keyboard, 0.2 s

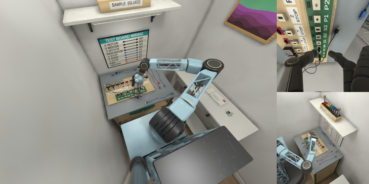R -45 770 550, -36 91 -19, 33 -7 -94, 33, tips 0 -29 176, 30 123 159, 0 28 178, -30 125 157. Base. Camera 899, 0 84 54, 100 0 0

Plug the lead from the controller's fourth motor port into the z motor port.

> d9 f2 s5 i2 e1 l6 x1
